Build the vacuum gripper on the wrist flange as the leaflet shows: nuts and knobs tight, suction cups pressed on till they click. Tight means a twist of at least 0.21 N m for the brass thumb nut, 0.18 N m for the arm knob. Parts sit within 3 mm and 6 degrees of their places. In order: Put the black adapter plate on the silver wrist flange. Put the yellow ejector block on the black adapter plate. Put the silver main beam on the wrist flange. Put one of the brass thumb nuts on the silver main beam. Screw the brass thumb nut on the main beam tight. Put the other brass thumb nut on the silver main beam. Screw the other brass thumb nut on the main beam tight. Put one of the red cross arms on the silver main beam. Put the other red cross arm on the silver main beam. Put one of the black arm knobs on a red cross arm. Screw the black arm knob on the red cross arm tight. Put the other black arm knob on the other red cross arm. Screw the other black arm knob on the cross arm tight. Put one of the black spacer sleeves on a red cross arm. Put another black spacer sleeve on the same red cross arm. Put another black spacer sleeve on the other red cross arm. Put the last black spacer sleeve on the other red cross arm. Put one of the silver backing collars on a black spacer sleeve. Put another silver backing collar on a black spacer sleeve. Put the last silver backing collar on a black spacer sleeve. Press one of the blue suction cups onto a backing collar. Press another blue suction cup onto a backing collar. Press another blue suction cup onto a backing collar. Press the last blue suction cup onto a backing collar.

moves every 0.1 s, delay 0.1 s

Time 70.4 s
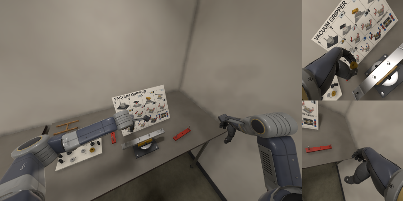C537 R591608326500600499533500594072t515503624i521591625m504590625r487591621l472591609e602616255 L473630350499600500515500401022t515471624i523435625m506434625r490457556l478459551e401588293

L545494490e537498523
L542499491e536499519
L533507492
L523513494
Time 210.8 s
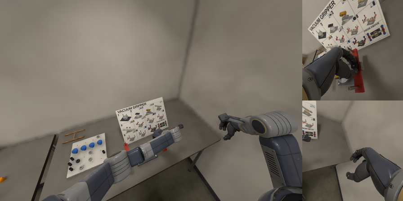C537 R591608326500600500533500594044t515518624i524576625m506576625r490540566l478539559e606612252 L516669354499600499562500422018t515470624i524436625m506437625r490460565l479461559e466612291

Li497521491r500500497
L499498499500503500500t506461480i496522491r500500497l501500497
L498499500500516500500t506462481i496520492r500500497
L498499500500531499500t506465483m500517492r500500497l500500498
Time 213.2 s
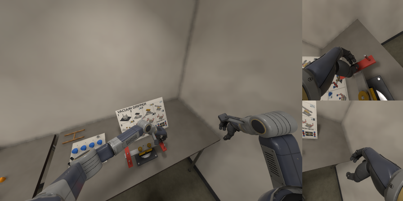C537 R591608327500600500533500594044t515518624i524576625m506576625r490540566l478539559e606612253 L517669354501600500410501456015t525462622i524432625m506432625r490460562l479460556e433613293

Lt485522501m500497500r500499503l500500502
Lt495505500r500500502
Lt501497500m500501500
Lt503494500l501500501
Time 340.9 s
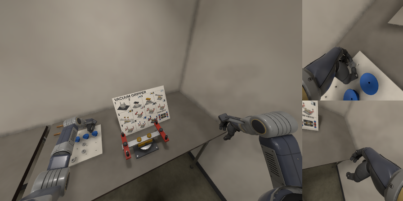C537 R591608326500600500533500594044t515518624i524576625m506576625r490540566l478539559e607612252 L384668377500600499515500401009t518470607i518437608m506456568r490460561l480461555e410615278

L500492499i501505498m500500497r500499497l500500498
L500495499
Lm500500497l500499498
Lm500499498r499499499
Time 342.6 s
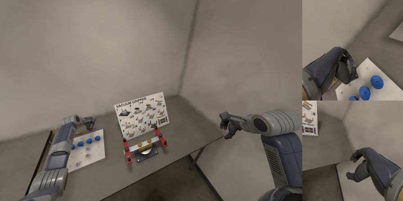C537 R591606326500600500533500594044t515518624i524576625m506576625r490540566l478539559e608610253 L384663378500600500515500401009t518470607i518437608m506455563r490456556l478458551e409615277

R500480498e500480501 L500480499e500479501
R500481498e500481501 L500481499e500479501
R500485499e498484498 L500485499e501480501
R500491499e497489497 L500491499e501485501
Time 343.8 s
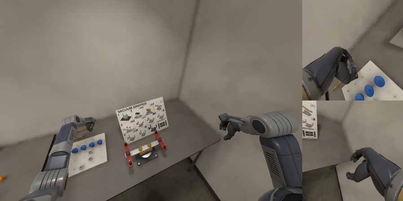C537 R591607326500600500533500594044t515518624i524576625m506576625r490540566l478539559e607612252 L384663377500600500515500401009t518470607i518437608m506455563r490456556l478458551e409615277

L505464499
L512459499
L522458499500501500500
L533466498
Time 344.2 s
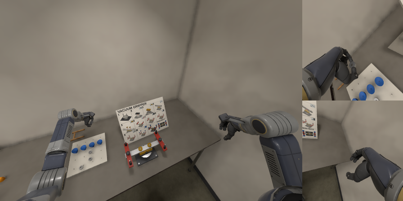C537 R591607326500600500533500594044t515518624i524576625m506576625r490540566l478539559e607612252 L388648377500600500515500401009t518470607i518437608m506455563r490456556l478458551e408614277

L543478497
L549490496
L551499494e513509498
L552503494e513509498
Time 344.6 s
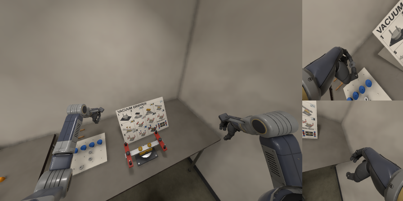C537 R591607326500600500533500594044t515518624i524576625m506576625r490540566l478539559e607612252 L407640376499600500514500401009t518470607i518437608m506455563r490456556l478458551e411616278

L552503495
L552503496
L552504497
L551504496
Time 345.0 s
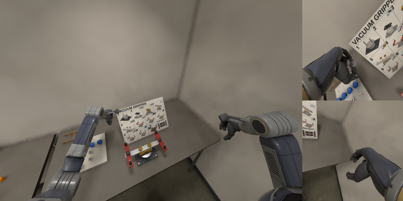C537 R591607326500600500533500594044t515518624i524576625m506576625r490540566l478539559e607612252 L430642374500600500514500401009t518470607i518437608m506455563r490456556l478458551e418620277

L551504495
L551504495
L551505496e515498510
L551505496e515496511
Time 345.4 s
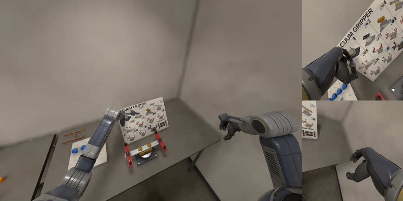C537 R591607326500600500533500594044t515518624i524576625m506576625r490540566l478539559e607612252 L453644373500600500514500401009t518470607i518437608m506455563r490456556l478458551e425622279

L551503495e518496512
L551502495e520496513
L550503495e521494514
L551505496
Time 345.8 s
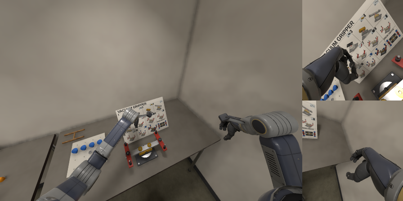C537 R591608326500600500533500594044t515518624i524576625m506576625r490540566l478539559e607612252 L476646371500600500514500401009t518470607i518437608m506455563r490456556l478458551e433621284

L552505496
L550507496
L548510496
L539514495
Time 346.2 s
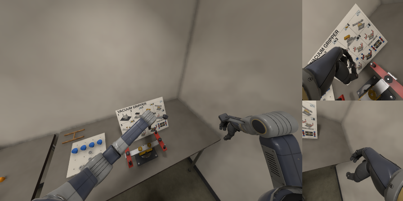C537 R591608326500600500533500594044t515518624i524576625m506576625r490540566l478539559e607612252 L499649370499600500514500401009t518470607i518437608m506455563r490456556l478458551e444617290

L527518496
L515519498
L505516499
L499510499
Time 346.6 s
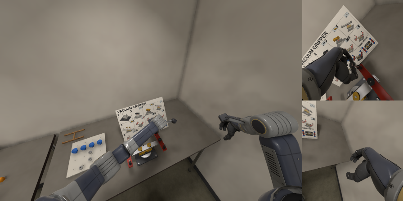C537 R591608326500600500533500594044t515518624i524576625m506576625r490540566l478539559e606612252 L509657369499600500514500401009t518470607i518437608m506455563r490456556l478458551e453615291

L498504499
hold
hold
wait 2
L498499498
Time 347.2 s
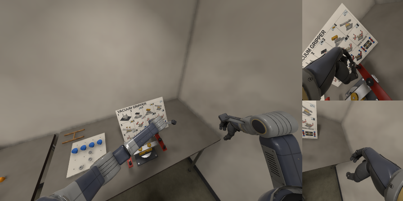C537 R591608326500600500533500594044t515518624i524576625m506576625r490540566l478539559e606612252 L509659369500600500514500401009t518470607i518437608m506455563r490456556l478458551e453616291

hold
L498499499
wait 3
L498500499
L498501500
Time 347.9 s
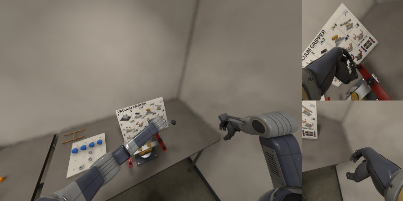C537 R591608326500600500533500594044t515518624i524576625m506576625r490540566l478539559e606612252 L509659369500600500514500401009t518470607i518437608m506455563r490456556l478458551e453616291

L498502500
L499501499
L499501499
hold
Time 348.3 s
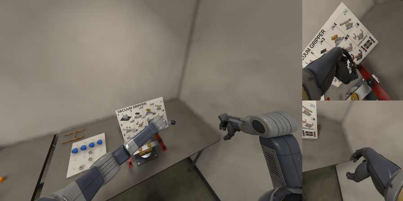C537 R591608326500600500533500594044t515518624i524576625m506576625r490540566l478539559e607612252 L509660369500600500514500401009t518470607i518437608m506455563r490456556l478458551e453616291

hold
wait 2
L499500498
L499501498
L499502499
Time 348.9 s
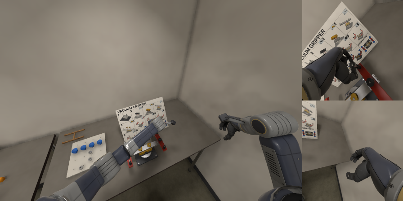C537 R591608326500600500533500594044t515518624i524576625m506576625r490540566l478539559e607612252 L509661369500600500514500401009t518470607i518437608m506455563r490456556l478458551e453616290

L499503499
L499503499
hold
hold
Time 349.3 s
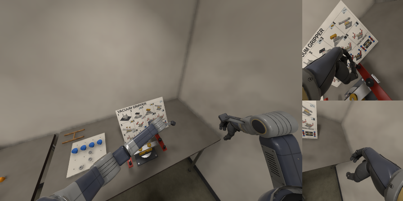C537 R591608326500600500533500594044t515518624i524576625m506576625r490540566l478539559e606612252 L509662369500600500514500401009t518470607i518437608m506455563r490456556l478458551e453617290

hold
L499504498
L499508498
L499508499
L499506499
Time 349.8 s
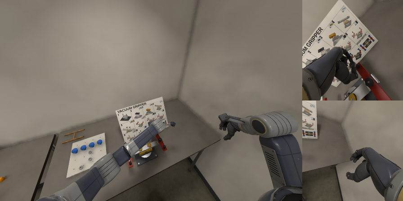C537 R591608326500600500533500594044t515518624i524576625m506576625r490540566l478539559e607612252 L509664369500600500514500401009t518470607i518437608m506455563r490456556l478458551e453617290

L499503499
hold
hold
hold
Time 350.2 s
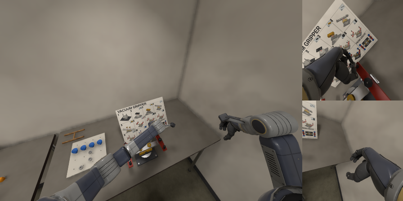C537 R591608326500600500533500594044t515518624i524576625m506576625r490540566l478539559e607612252 L509666369500600500514500401009t518470607i518437608m506455563r490456556l478458551e453617290

Lt499499499i500503498
Lt500499500i500501500
Lt500502500i500498500
Lt500503500i500497500
Lt500504500i500496499
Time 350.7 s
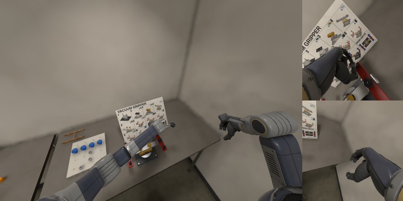C537 R591608326500600500533500594044t515518624i524576625m506576625r490540566l478539559e607612252 L509666369500600500514500401011t518472607i518436608m506455563r490456556l478458551e453617290

Lt499507500i499492500m500501503r500501502l500501501
Li499493500m500501506r500504504l501503503
Lm500500506r500501504l500501504
Li499499500m500500506r500502504l500501503
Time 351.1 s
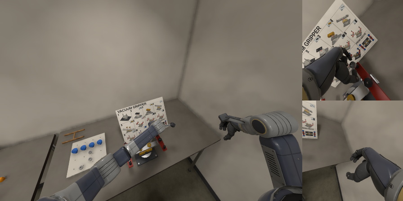C537 R591608326500600500533500594044t515518624i524576625m506576625r490540566l478539559e607612252 L509666369500600500514500401022t517479607i517428608m506456567r490459559l478460553e453617290

Lm500501505r500500506l500499504
L499496499m500501504l501501504
L499488499l501501504e498496505
L495479498500498500500m500500501r500500502e496496505
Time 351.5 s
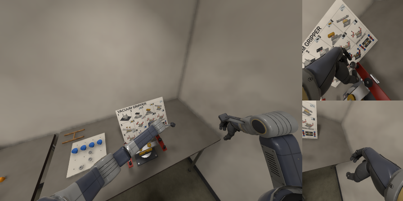C537 R591608326500600500533500594044t515518624i524576625m506576625r490540566l478539559e607612252 L509665369500600500514500401022t517479607i516427608m506457573r490459565l478461558e453617290

L486473496500494500500m500500501e494498503
L474476491500489500500e489503498
L462485486500486500500
L454494483500485501500
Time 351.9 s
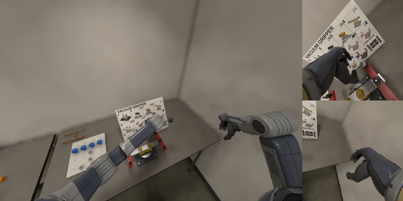C537 R591608326500600500533500594044t515518624i524576625m506576625r490540566l478539559e606612252 L501655367500600500526500403022t517479607i516427608m506457574r490460566l479461560e449617290

L450500482500485501500
L450503482499485500500
L451504482499484500500
L452504483500484501500
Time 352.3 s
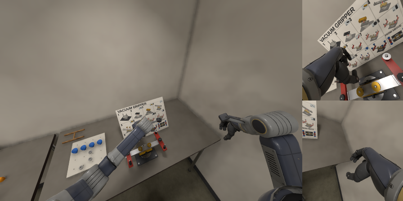C537 R591607326500600500533500594044t515518624i524576625m506576625r490540566l478539559e607612252 L480654360500600500547500412022t517479607i516427608m506457574r490460566l479461560e441624281

L451503484500485501500
L451502483500485500500e487508480
L451503482500484500500
L451504483499484500500
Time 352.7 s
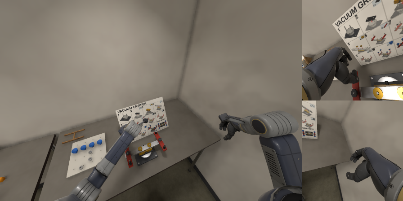C537 R591608326500600500533500594044t515518624i524576625m506576625r490540566l478539559e607612252 L459656353500600500567500425022t517479607i516427608m506457574r490460566l479461560e436629271

L452504484499485500500
L452504484500485501500
L452503484500484501500
L452503484500484500500
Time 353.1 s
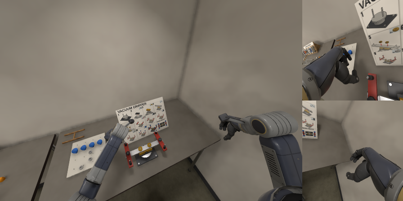C537 R591608326500600500533500594044t515518624i524576625m506576625r490540566l478539559e607612252 L438658346500600500582500443022t517479607i516427608m506457574r490460566l479461560e434633262

L452503484500485500500
L452504484500485501500
L452504485500485501500
L452506484500485500500e493500496
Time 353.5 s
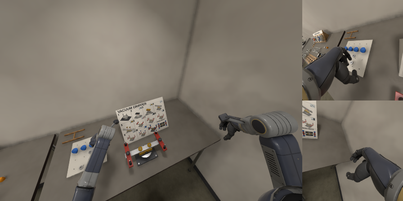C537 R591608326500600500533500594044t515518624i524576625m506576625r490540566l478539559e607612252 L417659340500600500593500464022t517479607i516427608m506457574r490460566l479461560e433634256

L453509483500484500500
L456516484500484500500
L462525486500485500500
L471533490500485501500
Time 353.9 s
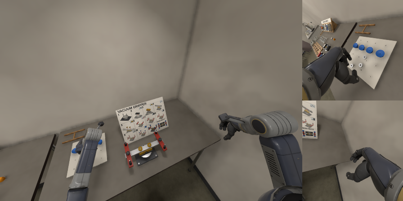C537 R591607327500600500533500594044t515518624i524576625m506576625r490540566l478539559e607612253 L397665334500600500599499487022t517479607i516427608m506457574r490460566l479461560e431634254

L480539493500486501500
L488538496500487501500
L495533497500489500500
L498526498500492500500
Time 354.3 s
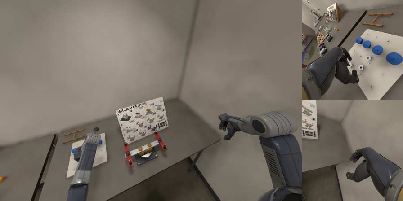C537 R591607327500600500533500594044t515518624i524576625m506576625r490540566l478539559e607612252 L389682331500600499600500508022t517479607i516427608m506457574r490460566l479461560e431634255

L498518499500496500500
L499511499500498500500
hold
hold
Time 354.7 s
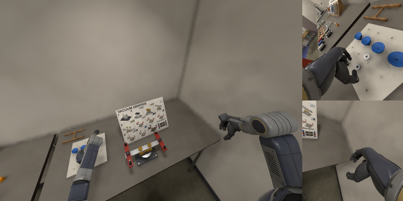C537 R591607326500600500533500594044t515518624i524576625m506576625r490540566l478539559e607612252 L389689331500600499599500514022t517479607i516427608m506457574r490460566l479461560e430634257

hold
hold
hold
L500500500
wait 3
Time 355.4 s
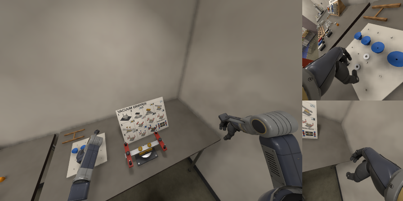C537 R591607326500600500533500594044t515518624i524576625m506576625r490540566l478539559e607612252 L389689331500600499599500514022t517479607i516427608m506457574r490460566l479461560e430633257

L501507499
L501514499
L500516499
L500514499
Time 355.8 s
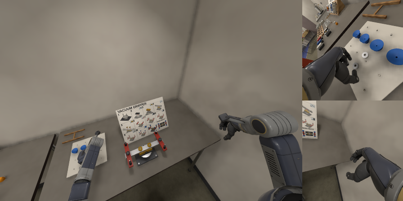C537 R591607326500600500533500594044t515518624i524576625m506576625r490540566l478539559e607612252 L389693331500600499599500514022t517479607i516427608m506457574r490460566l479461560e430633258

L500511499
L500507499
L499503499
hold
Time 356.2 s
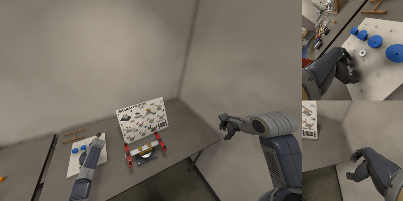C537 R591607326500600500533500594044t515518624i524576625m506576625r490540566l478539559e607612252 L389698331500600499599500514022t517479607i517427608m506457574r490460566l479461560e430633258

L500500499
hold
Lt500495500i500504500
Li501505500
Li501505500
Lt501498500i501505500
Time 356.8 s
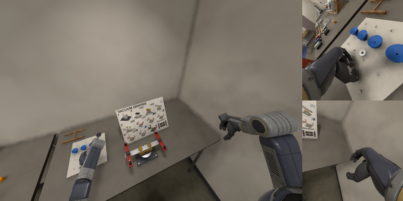C537 R591607326500600500533500594044t515518624i524576625m506576625r490540566l478539559e607612252 L389698331500600499599500514016t517475607i517431608m506457574r490460566l479461560e430633258

Li500505500
Lt500498499i500505500
Lt500497499i500505500
Lt500496500i501505500
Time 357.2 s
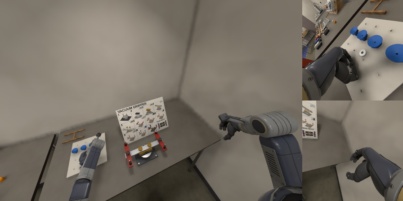C537 R591607326500600500533500594044t515518624i524576625m506576625r490540566l478539559e607612252 L389698331500600499599500514011t517473606i518437608m506457574r490460566l479461560e430633258

Lt500500499i500501500
Lt500498499i501503498m500500498r500500498l500500499
Lt500496498i501504497m500500497r500500497l501500497
Lm500500497r500500497
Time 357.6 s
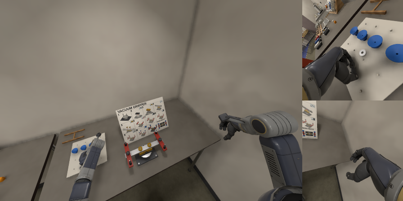C537 R591607326500600500533500594044t515518624i524576625m506576625r490540566l478539559e607612252 L389698331500600499599500514009t517472606i518438608m506457573r490459565l479461559e430633258

Lt500496499i500506498m500500497r500500497l501499497
L499498499i501506498m500500497r500500497
L499492500i501506498m500500497r500500497l500500498
L500483500501501500500m500500497r500500497l500500498
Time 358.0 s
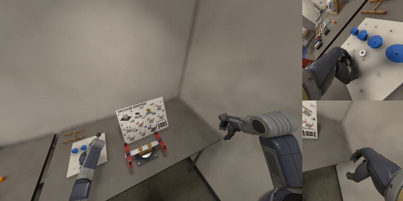C537 R591607326500600500533500594044t515518624i524576625m506576625r490540566l478539559e607612252 L389697331500600499599500514008t518470607i518437608m506456569r490460561l479460555e430633258

L503472499501504500500
L509464499500507500500m500500497r500499497l500499498
L519460500499509500500
L529461502500510500500m500500497l500499498e502501494
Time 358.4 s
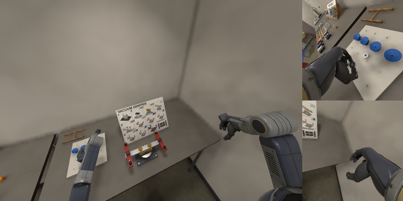C537 R591607326500600500533500594044t515518624i524576625m506576625r490540566l478539559e607612252 L392684332500600500600500507008t518470607i518437608m506456565r490459558l479460553e432634255

L538469503500510500500m500499498r499499498
L544476503500510500500
L547483503500510500500
L548487503500510500500
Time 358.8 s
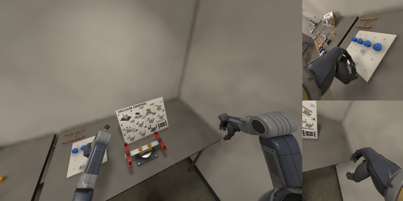C537 R591608327500600500533500594044t515518624i524576625m506576625r490540566l478539559e607612252 L410671333499600500600501491009t518470607i518437608m506456563r490458556l478459551e434635253

L549489502499510500500
L551490500499510499500
L550489501500510499500
L549489502500510499500
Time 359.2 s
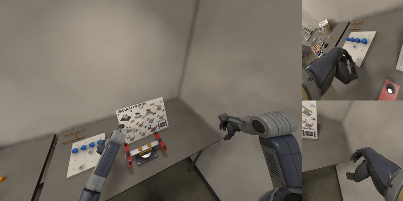C537 R591608326500600500533500594044t515518624i524576625m506576625r490540566l478539559e607612252 L432666334499600499597500476009t518470607i518437608m506455563r490458556l478459551e436635254

L550489503500510500500
L551488504500510500500e502494522
L550488504500511499500e504493525
L549488503500510499500e508492525
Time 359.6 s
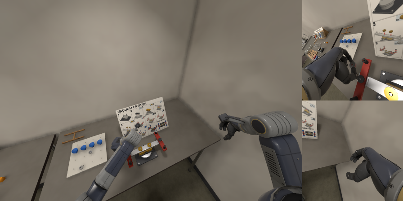C537 R591608327500600500533500594044t515518624i524576625m506576625r490540566l478539559e607612252 L454661336499600500592501461009t518470607i518437608m506455563r490458556l478459551e438634261

L549487502500510499500
L550486502500510499500
L549487502500510499500
L549488502500510500500
